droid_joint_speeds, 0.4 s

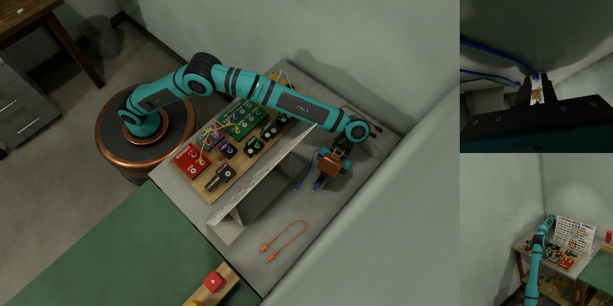R joints -37 43 62 -47 93 113, 904 431 6, 26 -73 -64, 94 34 0, 21. Camera 1059 23 1019, -39 18 -90, 55 84 -7

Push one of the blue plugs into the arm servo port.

[0.02, -0.02, 0.04, 0.00, -0.03, 0.01, 0.81]
